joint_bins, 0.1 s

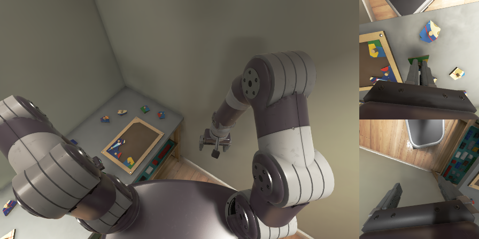R joints -14 17 26 124 0 13 14, 327 -123 923, 0 0 -100, 0 100 0, 94. L joints 54 7 67 102 -7 4 -7, 199 382 834, 0 1 -100, -65 76 1, 11. Torso joints 735. Base. Camera 12 5 1599, 56 3 -83, 6 -100 0

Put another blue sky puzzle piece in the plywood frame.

128 128 128 128 128 128 128 255 104 135 121 131 126 125 155 0 128 128 128 128
